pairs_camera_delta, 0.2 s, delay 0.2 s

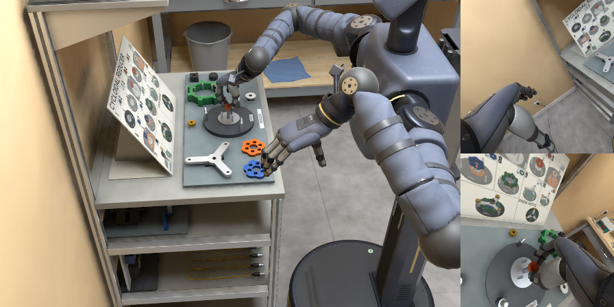R -7 -162 1685, 2 76 65, -78 -39 49, 18, tips 15 29 125, 24 62 125, 6 62 126, -10 43 56, -22 42 51. L 135 20 1083, 2 76 65, 100 -3 1, 96, tips 15 12 123, 21 -106 124, 4 -106 125, -13 -107 122, -28 -104 102. Base. Camera 1053, -2 -76 -65

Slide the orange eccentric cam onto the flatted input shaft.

R: position x=+1 y=+25 z=+21 grip=-15 thumb thumb_x=+1 thumb_y=+13 thumb_z=-3 index index_x=-1 index_y=-5 index_z=-1 middle middle_x=+0 middle_y=-7 middle_z=-3 ring ring_x=+0 ring_y=+0 ring_z=+0 little little_x=+1 little_y=-1 little_z=+1 | L: position x=+0 y=+0 z=+0 | base forward=+0 left=+0 turn_left=+0.0
